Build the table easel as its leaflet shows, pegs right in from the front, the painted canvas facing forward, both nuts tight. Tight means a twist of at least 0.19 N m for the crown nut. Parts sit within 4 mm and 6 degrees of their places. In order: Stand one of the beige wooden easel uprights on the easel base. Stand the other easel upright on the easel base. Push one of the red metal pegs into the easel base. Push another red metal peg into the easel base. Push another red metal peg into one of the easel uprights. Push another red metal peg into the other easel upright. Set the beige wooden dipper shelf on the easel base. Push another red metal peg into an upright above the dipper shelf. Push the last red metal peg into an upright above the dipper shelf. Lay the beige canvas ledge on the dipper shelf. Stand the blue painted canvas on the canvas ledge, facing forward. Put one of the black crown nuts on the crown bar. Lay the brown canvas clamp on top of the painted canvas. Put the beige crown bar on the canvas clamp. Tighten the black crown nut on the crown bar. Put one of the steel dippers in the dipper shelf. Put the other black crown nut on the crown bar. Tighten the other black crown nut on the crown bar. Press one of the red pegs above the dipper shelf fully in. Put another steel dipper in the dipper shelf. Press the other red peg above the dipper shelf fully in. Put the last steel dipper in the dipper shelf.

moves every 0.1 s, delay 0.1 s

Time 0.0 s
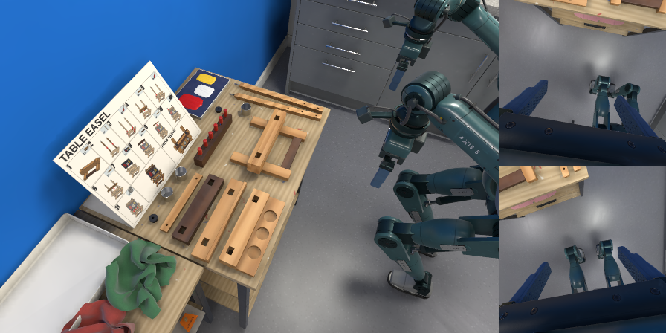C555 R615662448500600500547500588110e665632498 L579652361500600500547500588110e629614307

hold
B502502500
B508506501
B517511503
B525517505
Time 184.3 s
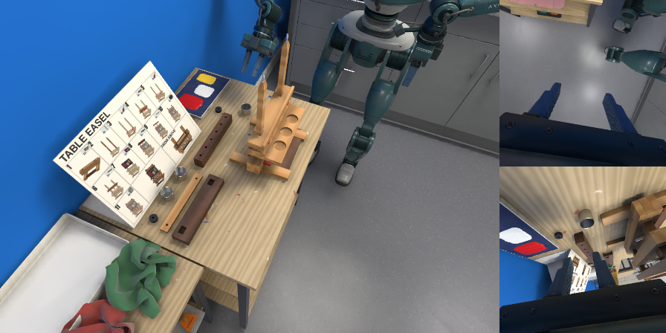C555 R503695489466574442585497447033e501639592 L626666453500600500550500587070e698589444

R491500501494512490500
R491501501494513490503
R492501500494514489500
R492500500494514489500
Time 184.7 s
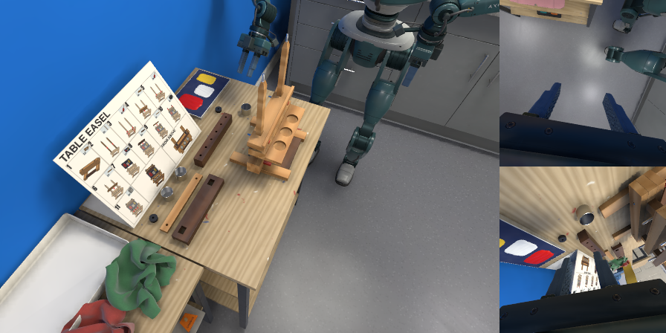C555 R499695490466574441572480433036e502638593 L626666453500600500550500587070e698589444

R491501501494513490500
R490502501494513490504
R491501501494514489500
R491500501494514489500
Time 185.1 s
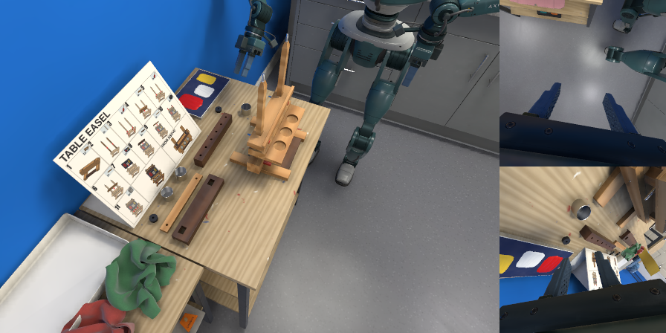C555 R495695490466574442549461422040e502638594 L626666453500600500550500587070e698589444

R491500501494513490500
R491501501494513490505
R491501500494513489500
R490500500494513489500
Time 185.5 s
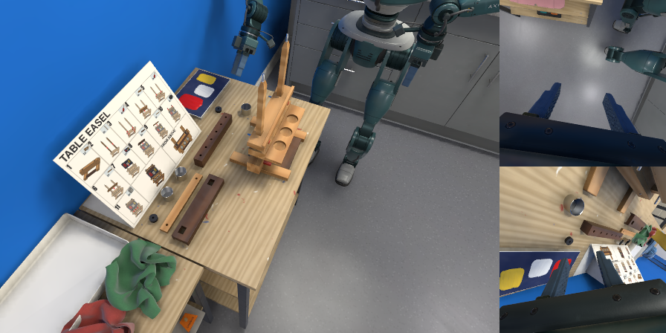C555 R492696490466574442529449419045e502638595 L626666453500600500550500587070e698589444

R491500501494513489500
R491501501494514490504
R491501500494514490500
R491501499494513489500
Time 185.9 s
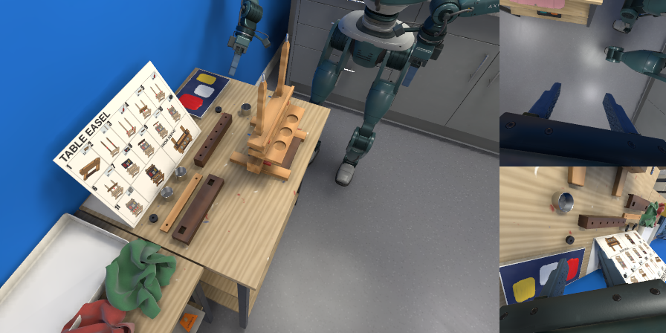C555 R488696490466574442503439421049e502637595 L626666453500600500550500587070e698589444

R491501500494513489500
R491501500494513490504
R491501500494513490500
R491502499494513489500
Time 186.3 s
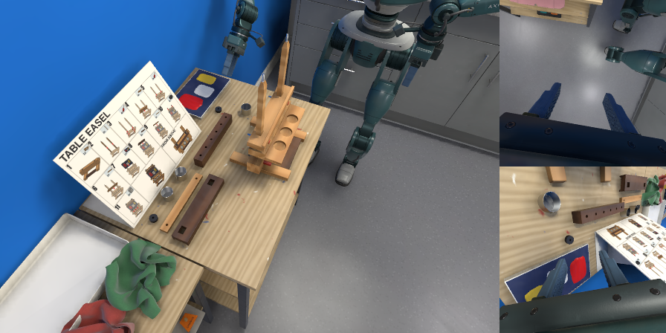C555 R484696490467574442477434429053e502638595 L626666453500600500550500587070e698589444

R490503498494514489500
R490504498494514489504
R490504497495513489500
R489503497495513489500
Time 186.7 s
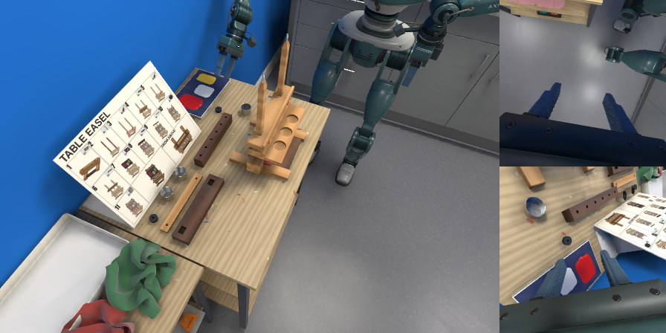C555 R480698489467574442452434442057e503640595 L626666453500600500550500587070e698589444

R489503497495513489500
R489504497495513490504
R489504496494514490500
R489505496494514489503
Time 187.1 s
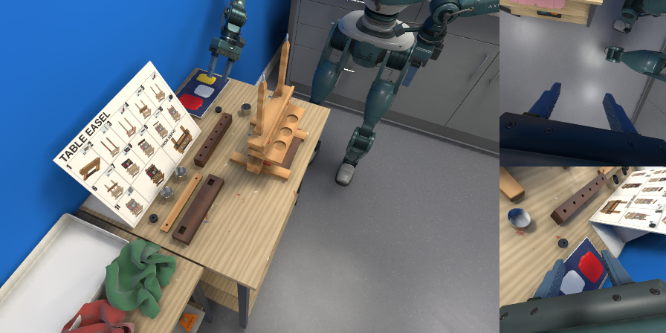C555 R475699488468575443432439458061e503643593 L626666453500600500550500587070e698589444

R489504496495513489500
R489503496495513489500
R490504497495513489500
R490504498495513489504
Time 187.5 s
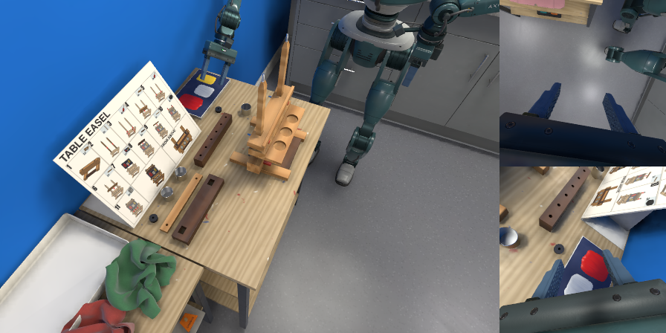C555 R470701486469576443416450479064e503646590 L626666453500600500550500587070e698589444

R489503497494514489500
R489503497494514489500
R490504497495513490500
R489504496495513490505
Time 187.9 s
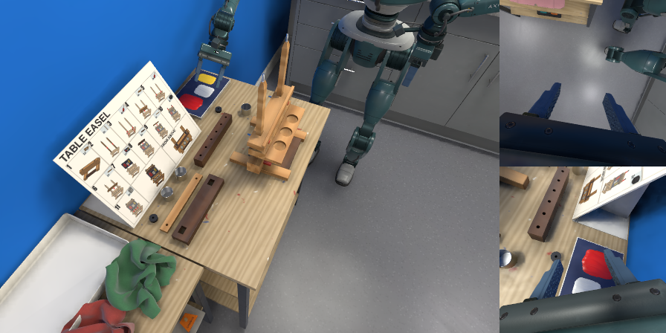C555 R465703485470576443406466503068e504650587 L626666453500600500550500587070e698589444

R487506493495513489500
R483508490494514489503
R477513484494514489500
R472517479495513489500
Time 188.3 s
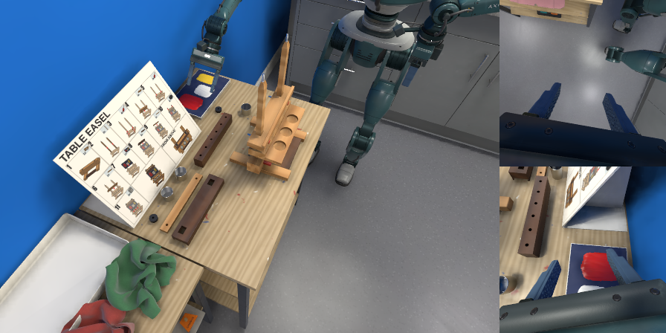C555 R459706481471576442404481522076e505654582 L626666453500600500550501587070e698589444

R470520477495512490500
R471520478495512491500
R478515484497509494500
R486509490498505496504
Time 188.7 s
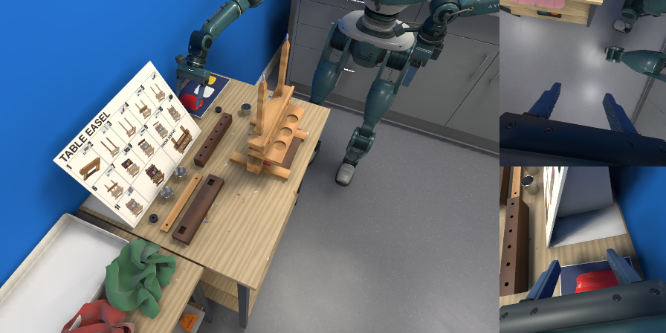C555 R447714472473577442408498540076e507660564 L626666453500600500550501587070e698589444

R493504496
R497501499500501500500
R499500500500501501497
R500500500
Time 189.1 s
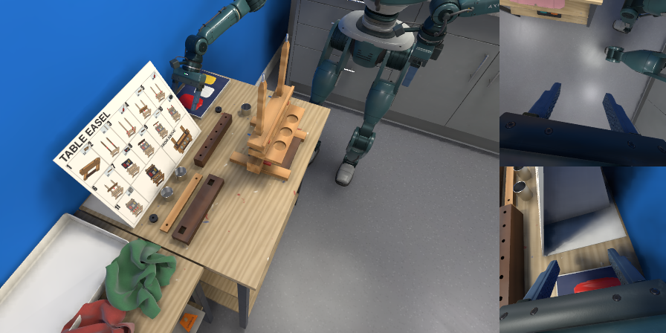C555 R444715470473577442410500543080e508661557 L626666453500600500550501587070e698589444

hold
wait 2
R500501500
R499503499
R498505498
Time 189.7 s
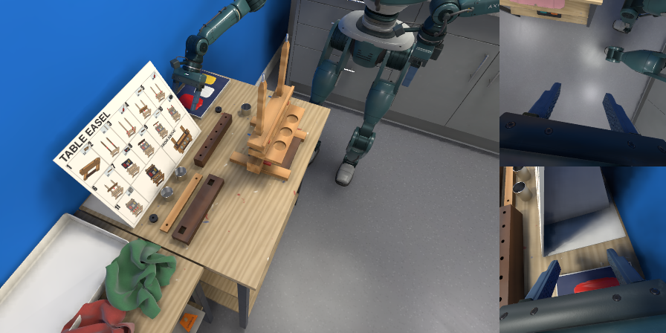C555 R444716470472576442410500543077e508661558 L626666453500600500550500587070e698589444

R498505498
R499505498
R499506498
R499506498
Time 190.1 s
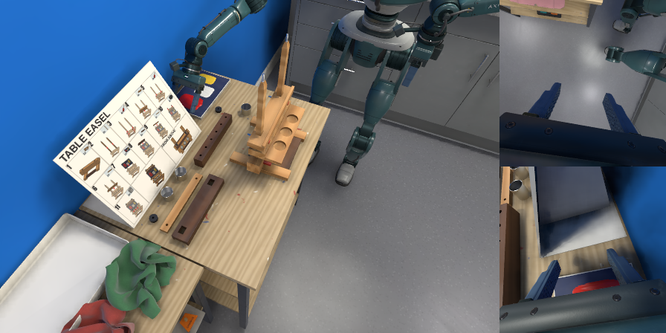C555 R443718469472576442410500543077e509661555 L626666453500600500550500587070e698589444

R499505499
R499505499
R499505498
R498505498
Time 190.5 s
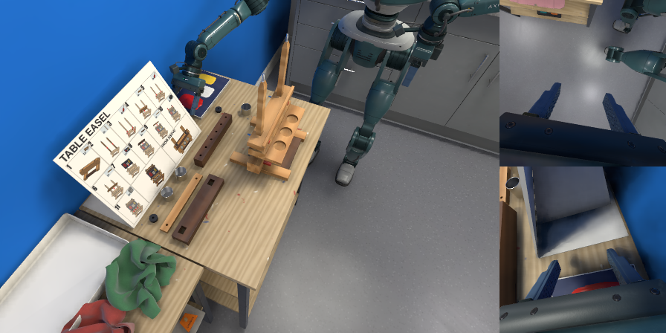C555 R443720468472576442410500543077e509661553 L626666453500600500550500587070e698589444

R498505499
R499506500
R500506500
R500506499
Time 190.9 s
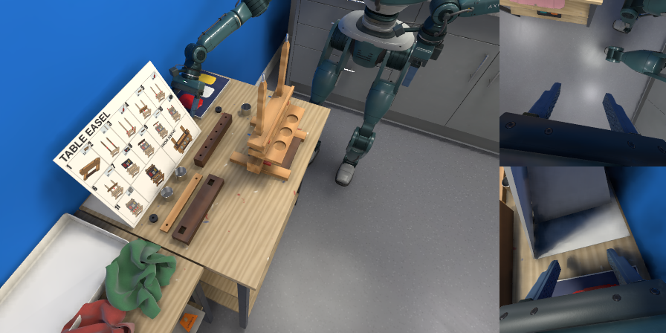C555 R442723468472576442410500543077e510661550 L626666453500600500550500587070e698589444

R500506499
R500506499
R500505500
R500505500
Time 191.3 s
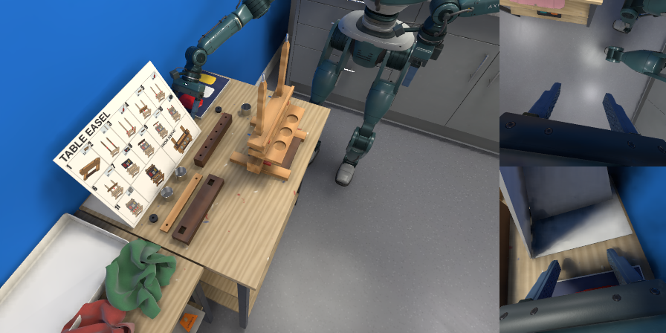C555 R442725468472576442410500543077e511662548 L626666453500600500550500587070e698589444

hold
hold
hold
hold
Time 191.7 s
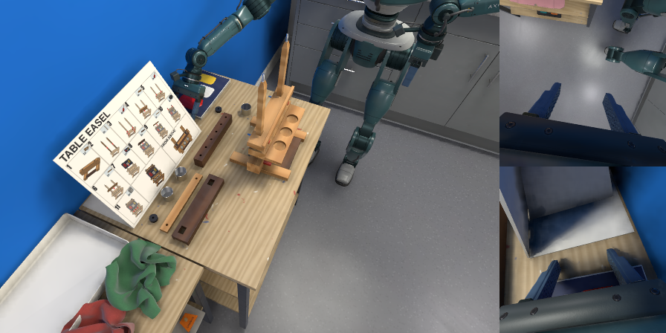C555 R442727468472576442410500543077e511662547 L626666453500600500550500587070e698589444

R500500501
R500500502
R500500503
R501500503
R503500504
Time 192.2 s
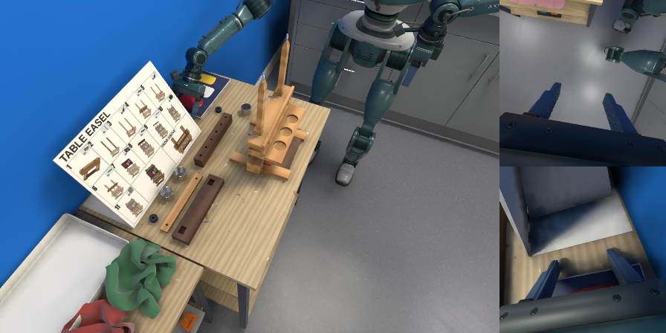C555 R442726469472576442410500543077e511662549 L626666453500600500550500587070e698589444

R504500505
R503501507
R503501509
R505501510
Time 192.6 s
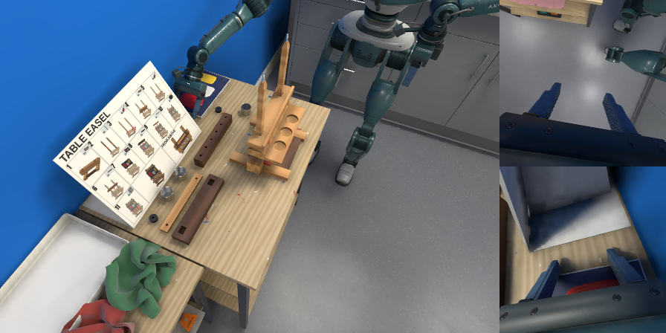C555 R443726471472576442410500543077e511663553 L626666453500600500550500587070e698589444

R505502512
R506501512
R506501512
R506501511
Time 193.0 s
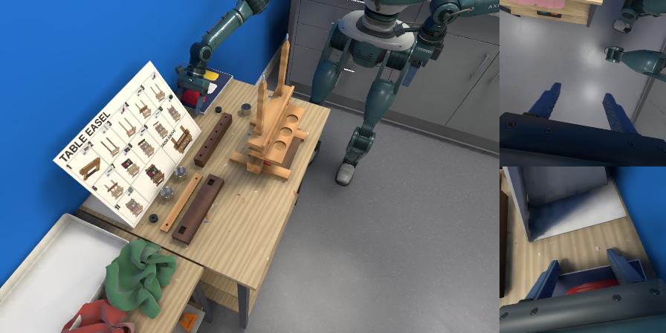C555 R446726476472576442410500543077e510665560 L626666453500600500550500587070e698589444

R505501512
R505501512
R505500512
R505500510
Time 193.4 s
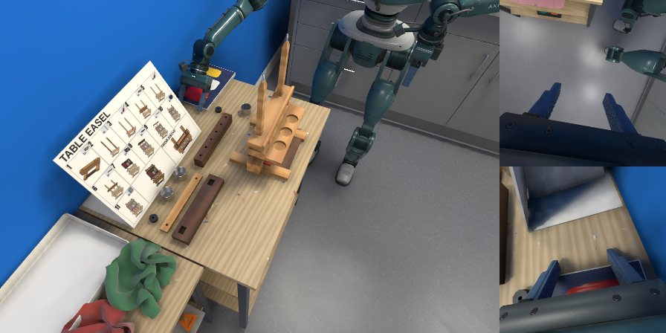C555 R448726481472576442410500543077e510665570 L626666453500600500550500587070e698589444

R505500509
R504500506
R502501504
R501501502
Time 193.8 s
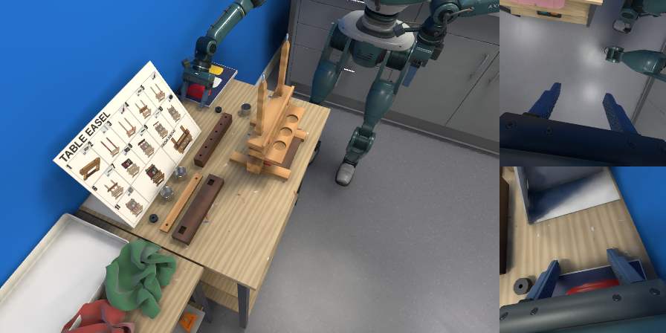C555 R450726484472576442410500543077e510665573 L626666453500600500550500587070e698589444

hold
hold
hold
R500496500
R500490500500500499497
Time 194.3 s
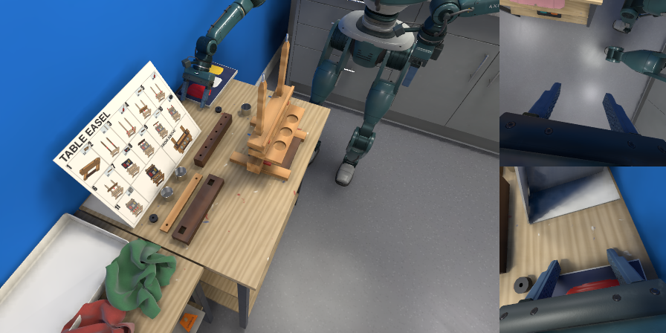C555 R450726485472576442410500543077e510665574 L626666453500600500550500587070e698589444

R501481503499500499500
R504475507498501498496
R508478514494503495500e496486528
R512485520491505492497
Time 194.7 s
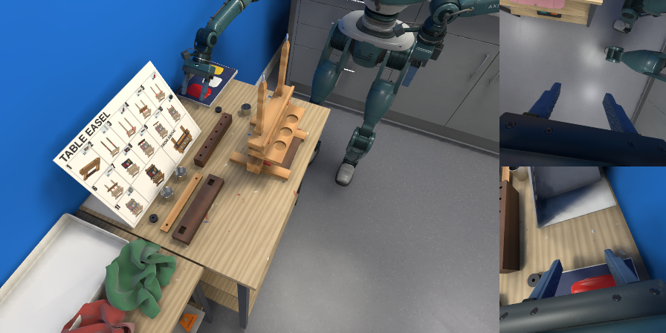C555 R451718487473576440410503544070e509662578 L626666453500600500550500587070e698589444

R514492524489506491500
R515495525487507490496
R516497527486507489500
R517498528487507489496
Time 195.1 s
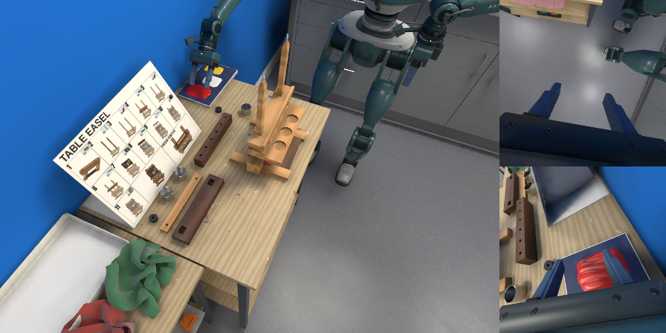C555 R457714497477568430417524551063e509656594 L626666453500600500550500587070e698589444

R517497529487507489500
R517496528487507490496
R516496528487507490500
R516497528487507489500
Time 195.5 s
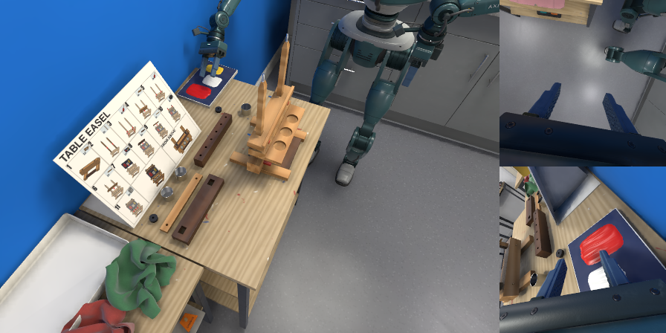C555 R465713510479557420428546552055e515652609 L626666453500600500550500587070e698589444

R515498528486507489500
R514500527486507490497
R512501525487507490500
R511501522487507489500
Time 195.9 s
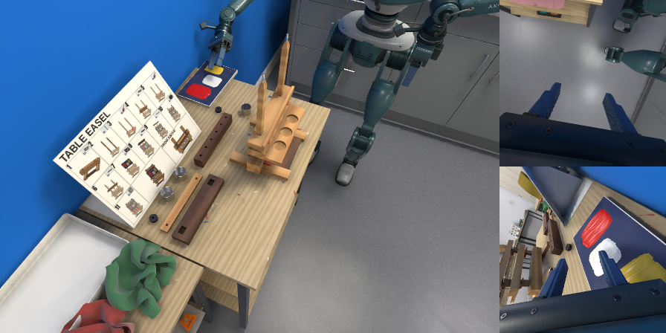C555 R471712522478543413443567548052e532663619 L626666453500600500550500587070e698589444

R511502520486507489500
R510503520486507490496
R510502520487507490500e529514501
R509501520487507489500
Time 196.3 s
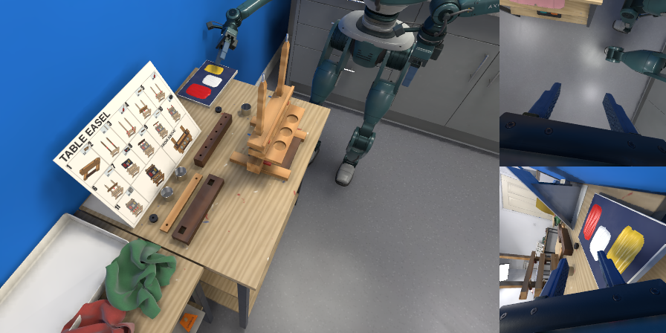C555 R475712531474529408460583538048e548672620 L626666453500600500550500587070e698589444

R509501521487507489500
R509502521487507490497
R509503520487507490500
R508504518487507490500
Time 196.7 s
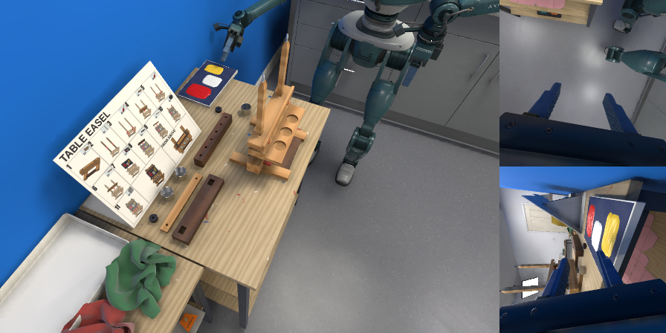C555 R479713540467516407477594524045e560677620 L626666453500600500550500587070e698589444

R506510515488506490500
R504518511489506491500e514517481
R501525506490505492500e509519475
R500528502492504493500e501516476
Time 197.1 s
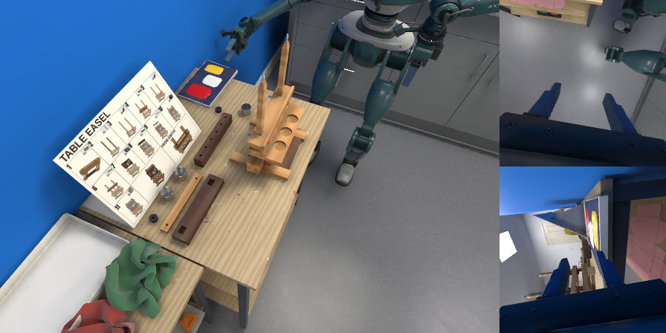C555 R481719547460504409493599508045e568682615 L626666453500600500550500587070e698590444

R499523500494503495500e498512481
R499515500496502497500e499508486
R500507501
R500502500
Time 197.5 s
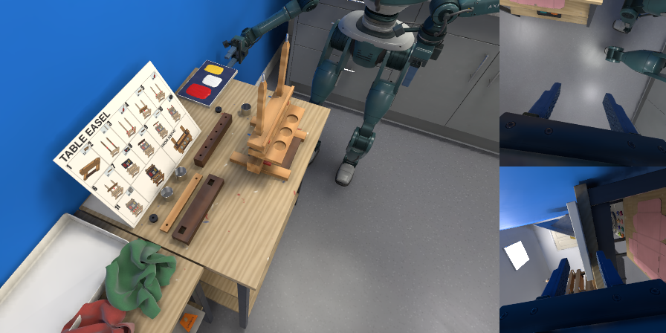C555 R481727547457499410499600500045e568688607 L626666453500600500550500587070e698590444

hold
hold
R498500497500500500494
R496500493500500500487
R493500486
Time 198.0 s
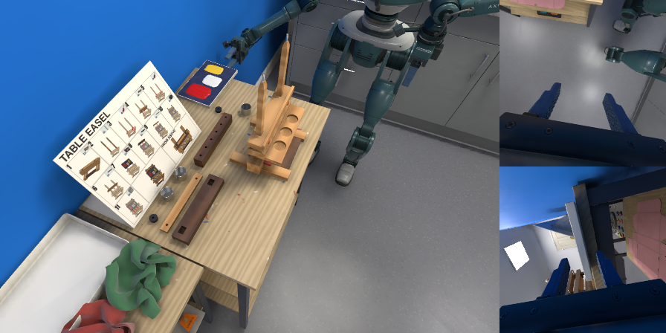C555 R481727546457500410499600500040e568688606 L626666453500600500550500587070e698589444

R490499481500501500497
R489499479
R489500479
R491501483
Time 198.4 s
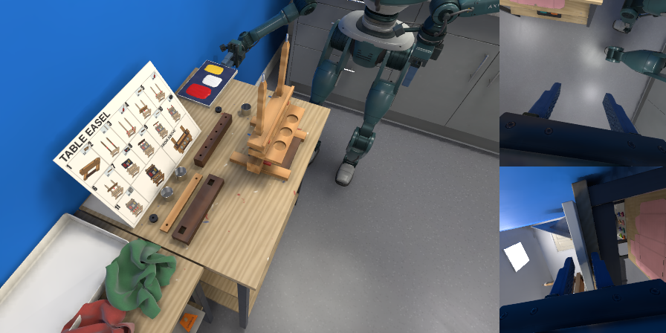C555 R477727539456499410499600500028e565690602 L626666453500600500550500587070e698589444

R494501487
R497500492
R499500496
hold
